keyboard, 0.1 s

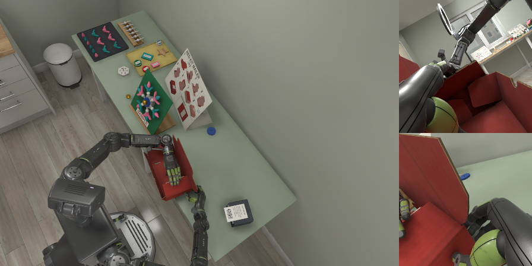R 96 1541 460, -63 47 62, 67 -7 73, 35, tips 14 22 124, 21 73 126, 4 72 125, -13 66 122, -28 69 109. L -14 1535 514, 12 69 -71, -23 72 66, 96, tips 18 23 115, 21 -123 112, 4 -125 112, -12 -121 112, -28 -117 92. Base. Camera 2444, 9 88 47, 100 -10 0

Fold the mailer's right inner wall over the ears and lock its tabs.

R> x1 L> d1 f2 w2 i2 index 0 1 2
